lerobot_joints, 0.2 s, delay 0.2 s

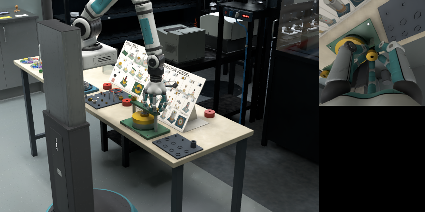R joints 64 37 129 1 14 108, 229 -343 994, 0 0 -100, -99 -13 0, 34, tips 0 -26 146, 24 -8 145, 15 20 146, -14 21 145, -23 -8 146. Torso joints 902. Base. Camera -989 -1888 1855, 58 72 -40, 78 -62 1
{"j1.pos": 63.9, "j2.pos": 36.8, "j3.pos": 128.7, "j4.pos": 0.8, "j5.pos": 14.5, "j6.pos": 107.7, "grip.pos": 22, "thumb_x.pos": 0.0, "thumb_y.pos": -25.5, "thumb_z.pos": 146.2, "index_x.pos": 24.4, "index_y.pos": -7.9, "index_z.pos": 145.4, "middle_x.pos": 15.1, "middle_y.pos": 20.3, "middle_z.pos": 145.9, "ring_x.pos": -13.7, "ring_y.pos": 20.5, "ring_z.pos": 145.2, "little_x.pos": -23.3, "little_y.pos": -7.6, "little_z.pos": 145.5, "t1.pos": 901.6, "forward.pos": 0.0, "left.pos": 0.0, "turn_left.pos": 0.0}

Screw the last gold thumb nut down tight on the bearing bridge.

{"j1.pos": 63.8, "j2.pos": 36.7, "j3.pos": 128.7, "j4.pos": -0.1, "j5.pos": 14.7, "j6.pos": 61.0, "grip.pos": 23, "thumb_x.pos": 0.0, "thumb_y.pos": -26.6, "thumb_z.pos": 146.4, "index_x.pos": 24.5, "index_y.pos": -7.9, "index_z.pos": 146.6, "middle_x.pos": 15.4, "middle_y.pos": 21.0, "middle_z.pos": 146.1, "ring_x.pos": -14.9, "ring_y.pos": 21.4, "ring_z.pos": 146.3, "little_x.pos": -25.3, "little_y.pos": -7.7, "little_z.pos": 146.5, "t1.pos": 901.6, "forward.pos": 0.0, "left.pos": 0.2, "turn_left.pos": 0.0}
